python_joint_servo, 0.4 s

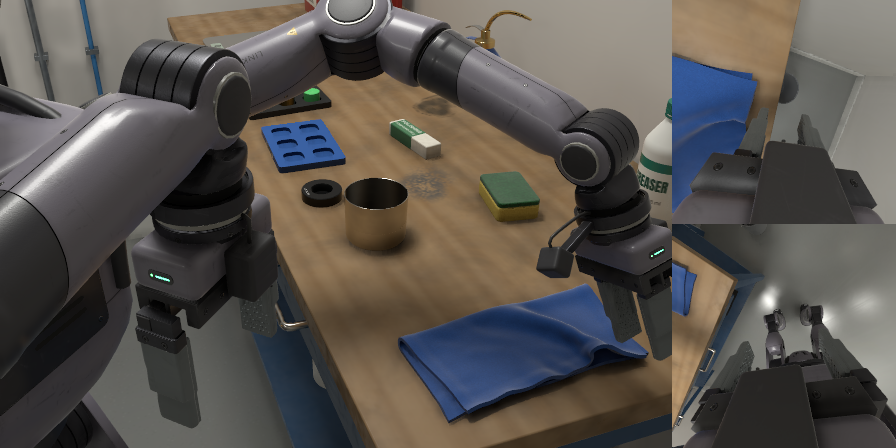R joints 114 3 -80 89 -66 101 -90, 339 34 1088, 0 0 -100, 0 -100 0, 94. L joints -62 139 46 69 115 -53 68, 622 364 959, 40 -5 -92, 70 -63 34, 44. Torso joints 330. Camera 604 -294 1464, -38 75 -53, 90 45 -2
right.servo_j([1.984, 0.053, -1.394, 1.548, -1.155, 1.762, -1.568])
right.gripper.move(0.094)
left.servo_j([-1.078, 2.430, 0.794, 1.196, 2.015, -0.924, 1.179])
left.gripper.move(0.044)
torso.move(0.330)

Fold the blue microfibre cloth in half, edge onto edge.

right.servo_j([1.984, 0.054, -1.394, 1.550, -1.155, 1.762, -1.568])
left.servo_j([-0.984, 2.482, 0.767, 1.326, 2.072, -1.140, 1.300])
